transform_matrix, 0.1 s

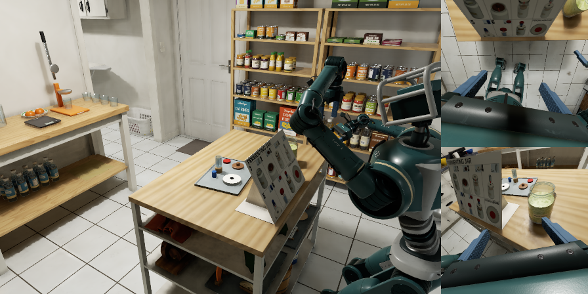R 492 -323 187, 54 69 -48, 78 -62 -1, 110. L 352 1 431, 0 0 -100, 0 -100 0, 110. Base. Camera -181 1121 840, 65 -63 -42, -70 -71 -1
right matrix: 0.306 0.783 0.542 0.492 0.374 -0.622 0.688 -0.323 0.876 -0.007 -0.483 0.187; gripper: 0.110
left matrix: 1.000 0.000 0.000 0.352 0.000 -1.000 -0.001 0.001 0.000 0.001 -1.000 0.431; gripper: 0.110
base: 0.000 0.000 0.000

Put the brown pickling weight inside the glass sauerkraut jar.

right matrix: 0.308 0.777 0.548 0.492 0.372 -0.629 0.683 -0.324 0.876 -0.007 -0.483 0.187
left matrix: 1.000 0.000 0.000 0.352 0.000 -1.000 -0.001 0.001 0.000 0.001 -1.000 0.430
